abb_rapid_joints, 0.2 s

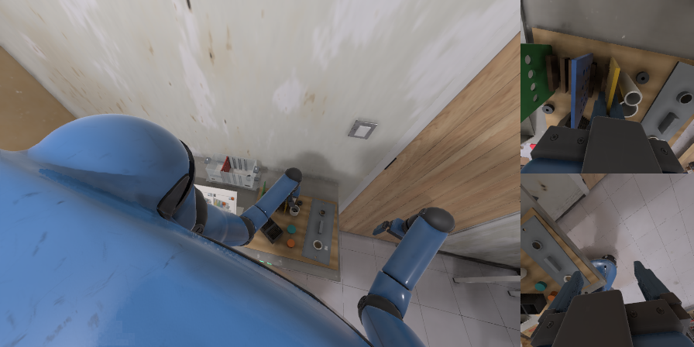R joints 4 20 92 0 -112 -4, 547 -251 216, 0 0 -100, 0 -100 0, 94. L joints -4 11 82 0 -93 28, 507 189 95, 1 0 -100, 42 -91 0, 9. Torso joints 840. Base. Head 38 55. Camera 87 44 936, 45 35 -82, 62 -79 0
T_ROB_R: MoveAbsJ [4.3,20.1,91.5,0.0,-111.7,-4.3], vmax, fine, tool0;
T_ROB_R: g_MoveTo 94.0;
T_ROB_L: MoveAbsJ [-3.5,11.2,82.2,0.0,-93.1,28.2], vmax, fine, tool0;
T_ROB_L: g_MoveTo 8.8;
Set_torso [840.5];
Set_base [0.0,0.0,0.0];
Set_head [38.0,55.0];

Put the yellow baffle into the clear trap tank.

T_ROB_R: MoveAbsJ [4.3,20.1,91.6,0.0,-111.7,-4.3], vmax, fine, tool0;
T_ROB_L: MoveAbsJ [-3.5,11.2,83.7,0.0,-94.5,28.1], vmax, fine, tool0;
T_ROB_L: g_MoveTo 0.0;
